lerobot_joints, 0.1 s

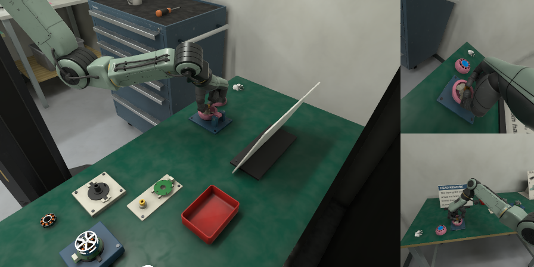R joints 5 22 85 33 -89 -59, 649 70 48, 0 0 -100, 51 86 0, 3, tips 22 39 128, 25 67 130, 8 54 76, -13 51 67. Torso joints 663. Base. Camera 711 -661 569, -9 75 -66, 99 13 1
{"j1.pos": 4.8, "j2.pos": 21.8, "j3.pos": 85.2, "j4.pos": 32.6, "j5.pos": -88.9, "j6.pos": -59.4, "grip.pos": 2, "thumb_x.pos": 21.5, "thumb_y.pos": 38.8, "thumb_z.pos": 127.9, "index_x.pos": 24.6, "index_y.pos": 67.3, "index_z.pos": 130.3, "middle_x.pos": 8.1, "middle_y.pos": 53.7, "middle_z.pos": 76.0, "ring_x.pos": -13.3, "ring_y.pos": 51.1, "ring_z.pos": 67.2, "t1.pos": 662.6, "forward.pos": 0.0, "left.pos": 0.0, "turn_left.pos": 0.0}

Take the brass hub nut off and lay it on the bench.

{"j1.pos": 5.3, "j2.pos": 28.5, "j3.pos": 74.4, "j4.pos": 37.1, "j5.pos": -97.2, "j6.pos": -77.7, "grip.pos": 0, "thumb_x.pos": 22.5, "thumb_y.pos": 44.0, "thumb_z.pos": 126.0, "index_x.pos": 25.5, "index_y.pos": 61.1, "index_z.pos": 127.2, "middle_x.pos": 8.1, "middle_y.pos": 53.4, "middle_z.pos": 76.3, "ring_x.pos": -13.3, "ring_y.pos": 51.1, "ring_z.pos": 67.1, "t1.pos": 662.6, "forward.pos": 0.0, "left.pos": 0.0, "turn_left.pos": 0.0}
